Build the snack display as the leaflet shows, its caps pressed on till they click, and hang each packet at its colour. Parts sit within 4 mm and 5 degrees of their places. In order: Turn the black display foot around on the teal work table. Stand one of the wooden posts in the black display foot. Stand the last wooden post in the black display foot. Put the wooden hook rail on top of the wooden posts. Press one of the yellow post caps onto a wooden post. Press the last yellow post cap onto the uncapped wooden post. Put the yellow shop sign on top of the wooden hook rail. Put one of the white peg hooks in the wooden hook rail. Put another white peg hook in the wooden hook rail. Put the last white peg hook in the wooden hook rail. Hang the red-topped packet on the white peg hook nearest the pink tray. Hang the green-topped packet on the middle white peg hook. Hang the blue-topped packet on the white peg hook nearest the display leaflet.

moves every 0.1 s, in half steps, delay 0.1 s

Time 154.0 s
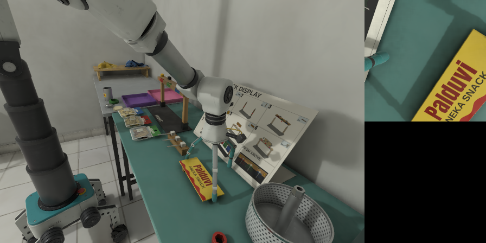C527 R528608358510599504408510462175t500433700i599557692m402556693e454479323

R461488476501530498500
R462490470501540498500
R465492469501544498500
R467494470500546500500
R467494470500548500500
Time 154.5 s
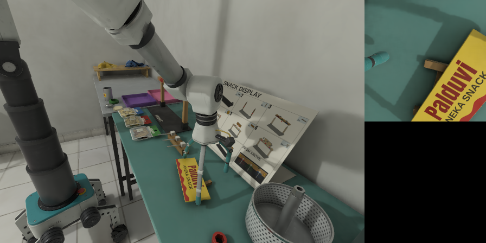C527 R521606352511599502402512485175t500433700i599557692m402556693e451474317

R467496470500548500500
R467496470500548500500
R466496472500546500500
R465496474500546500500
R463496473500548500500
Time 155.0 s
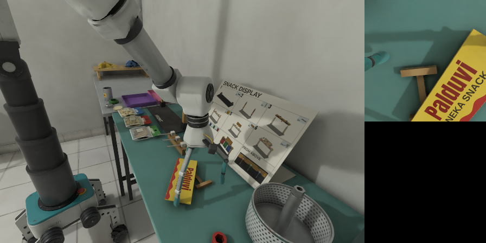C527 R515606347511599498402512517175t500433700i599557692m402556693e448470312

R464498475500548500500
R464498475500548500500
R464498475500546500500
R462496477500546500500
R461496479500544500500
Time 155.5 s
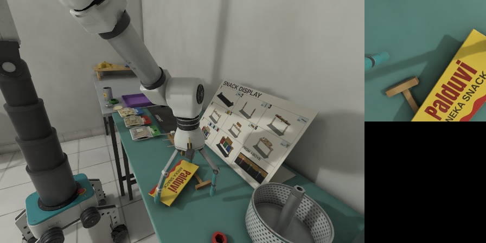C527 R508606340510599494414512550175t500433700i599557692m402556693e446467309

R471496485500532500500
hold
hold
hold
hold
R485496494500516500500
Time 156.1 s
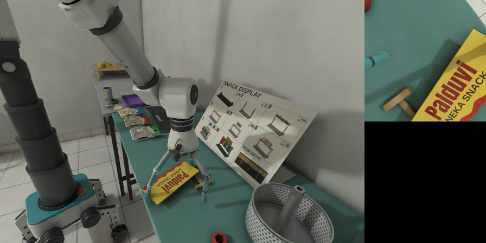C527 R503606337509599492427512567175t500433700i599557692m402556693e444465308

R472498488500532500500
R460498485500544500500
R455498484500546500500
R455496484500546500500
R456496487500546500500
